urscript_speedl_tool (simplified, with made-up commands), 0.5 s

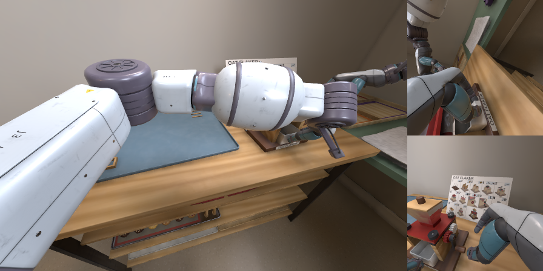R 505 248 529, -52 84 -12, -30 -5 95, 26, tips 21 26 153, 22 90 155, 9 54 93. L 358 335 402, -16 85 51, -95 0 -30, 3, tips 22 -40 153, 24 -72 155, 9 -56 79. Camera 399, 0 62 78, 100 0 0

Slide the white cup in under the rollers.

right: speedl(in_tool([0.000, 0.000, 0.000, 0.00, 0.00, 0.00]), a=5)
right: rq_move(200)
right: set_thumb([0.000, 0.000, 0.000])
right: set_index([0.000, 0.000, 0.000])
right: set_middle([0.000, 0.000, 0.000])
left: speedl(in_tool([-0.021, -0.002, 0.012, 0.00, 0.00, 0.00]), a=5)
left: rq_move(255)
left: set_thumb([0.000, 0.000, 0.000])
left: set_index([0.000, 0.000, 0.000])
left: set_middle([0.000, 0.000, 0.000])
